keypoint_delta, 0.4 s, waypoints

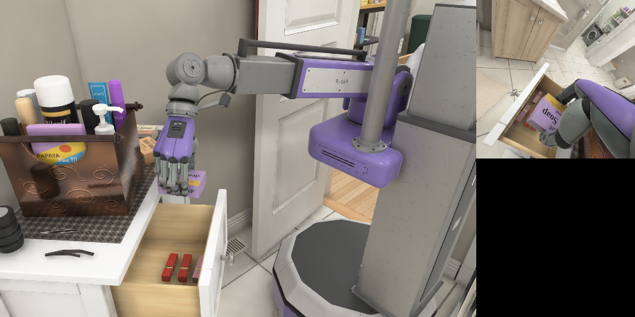R -110 399 613, 0 100 9, -15 9 -99, 56, tips 15 8 123, 21 79 123, 4 79 123, -13 79 120, -27 76 107. Camera 1245, 0 49 87, 100 0 0

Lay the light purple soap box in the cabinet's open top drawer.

R498513459493502486507499514t497510498i500491500m500494499r500498500l501498500
